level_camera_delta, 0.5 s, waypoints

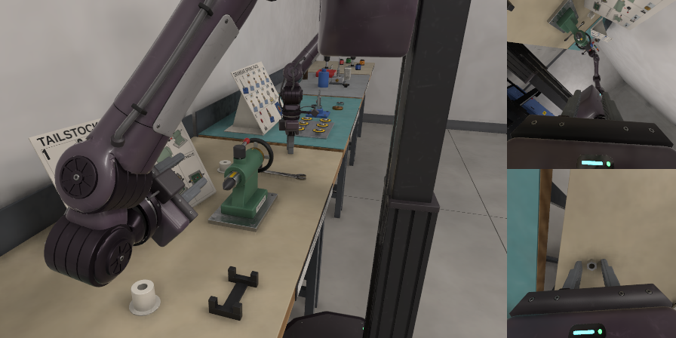R 139 480 1361, 0 100 0, 1 0 -100, 35. L -102 224 526, 33 0 94, -67 -71 23, 40. Base. Camera 494, 0 38 92, 100 0 0

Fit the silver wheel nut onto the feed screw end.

R500500500500500500468 L500500500
